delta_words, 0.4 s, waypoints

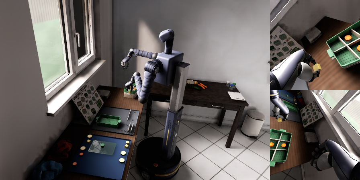R -71 831 2226, 0 100 0, -77 0 -64, 14, tips 15 32 125, 21 61 125, 4 61 126, -12 62 122, -28 63 109. L -10 974 1883, 13 99 -4, 96 -13 -24, 9, tips 15 -31 124, 15 -65 125, 7 -45 63, -10 -43 56, -22 -42 51. Base. Camera 1119, 2 45 89, 100 -5 0

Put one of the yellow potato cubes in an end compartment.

R right 0 close 1t500500500i500500500m500500500r500500500l500500500 L right 29 up 5 away 95 cw 6 close 9t502482494i502518494m500501500r500500500l500500500 B500500500
